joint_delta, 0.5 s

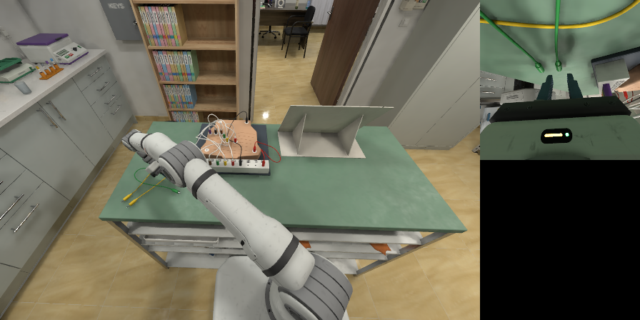R joints -49 71 45 -12 108 -15, 480 414 41, -30 -64 -71, 91 -42 0, 28. Torso joints 541. Base. Head 0 48. Camera 3 150 690, 67 0 -74, 0 -100 0

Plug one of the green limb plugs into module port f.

R499511498501491503500 B500500500
